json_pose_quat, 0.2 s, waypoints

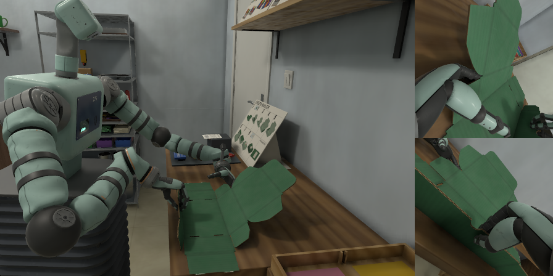R 409 -137 852, 25 2 -97, 96 8 25, 0, tips 11 33 103, 16 41 105, 3 44 105. L 539 25 849, -49 -87 0, -77 44 46, 81, tips 13 11 103, 18 -88 105, 3 -89 105. Camera 490 -896 1276, 0 96 -27, 100 1 2
{"right": {"position": [0.409, -0.137, 0.852], "rotation": [0.086, 0.673, 0.729, 0.095], "gripper": 0.000, "thumb": [0.011, 0.033, 0.103], "index": [0.016, 0.041, 0.105], "middle": [0.003, 0.044, 0.105]}, "left": {"position": [0.539, 0.025, 0.849], "rotation": [0.677, 0.489, -0.510, 0.203], "gripper": 0.081, "thumb": [0.013, 0.011, 0.103], "index": [0.018, -0.088, 0.105], "middle": [0.003, -0.089, 0.105]}}

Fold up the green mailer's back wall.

{"right": {"position": [0.409, -0.136, 0.852], "thumb": [0.013, 0.050, 0.095], "index": [0.016, 0.029, 0.099], "middle": [0.004, 0.037, 0.101]}, "left": {"position": [0.536, 0.025, 0.853], "rotation": [0.678, 0.489, -0.510, 0.204], "thumb": [0.013, 0.010, 0.103], "index": [0.018, -0.090, 0.104]}}
